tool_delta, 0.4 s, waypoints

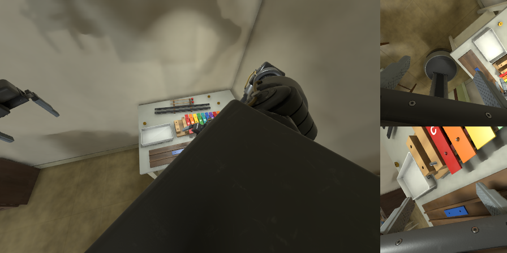R 6 719 406, -63 75 21, 74 66 -12, 107. L -473 316 209, 0 100 0, 66 0 75, 110. Base. Head -49 57. Camera 819, 0 84 54, 100 0 0

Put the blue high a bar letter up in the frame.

R477482516502514551500 B500500500 E501500
